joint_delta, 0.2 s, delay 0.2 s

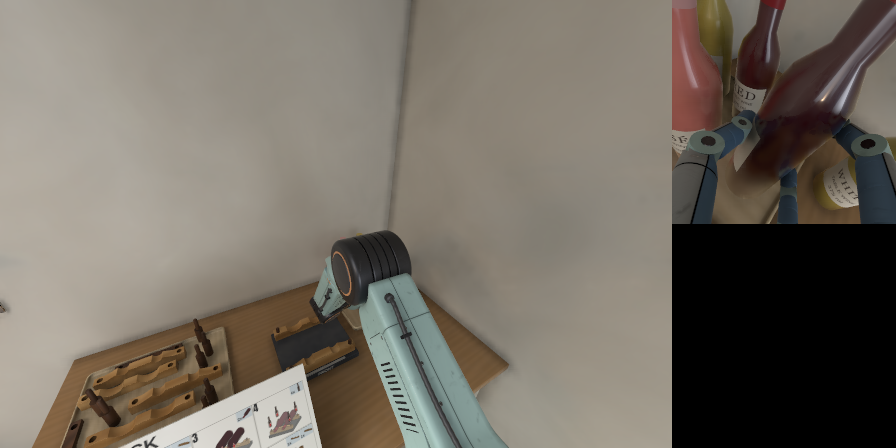R joints 4 47 98 -103 55 -114, 615 -246 136, 39 -83 -39, -92 -36 -14, 68, tips 0 -38 154, 31 26 152, -38 29 153. Torso joints 320. Base. Camera 51 169 743, 80 -41 -44, -45 -89 0

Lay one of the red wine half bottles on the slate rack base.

R496415519646356543485t500528493i489482497m518480497 B500500500
